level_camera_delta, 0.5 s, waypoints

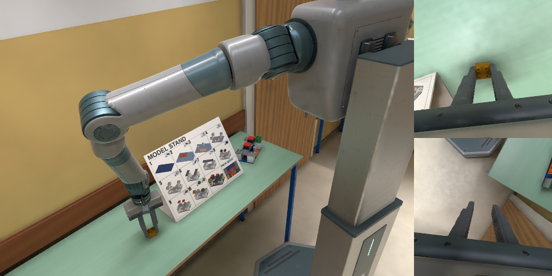R 466 647 1206, 0 100 0, -90 0 44, 39. L -287 835 711, 0 100 0, -85 0 -53, 30. Base. Camera 853, -4 52 85, 100 8 0

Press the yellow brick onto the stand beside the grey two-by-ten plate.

R500500500500500500499 L506481503500500501470 B500500500
